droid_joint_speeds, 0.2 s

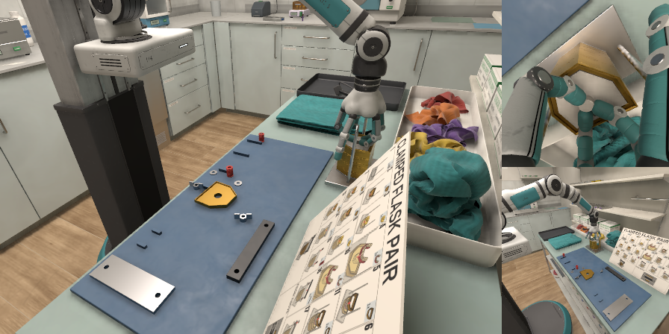R joints -1 65 62 0 52 9, 749 6 102, 2 -1 -100, 99 -14 2, 13, tips 0 -13 132, 97 -32 142, 9 13 133, -9 13 133, -89 -29 145. Torso joints 730. Base. Camera 739 -759 496, -31 78 -54, 94 35 -4

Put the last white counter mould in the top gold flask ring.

[0.00, 0.02, -0.02, 0.00, 0.00, 0.00, 1.00, 0.000, -0.033, 0.028, 0.000, 0.000, 0.000, 0.026, 0.026, 0.024, -0.028, 0.020, 0.024, 0.000, 0.000, 0.000, 0.000, 0.000, 0.000, 0.00]
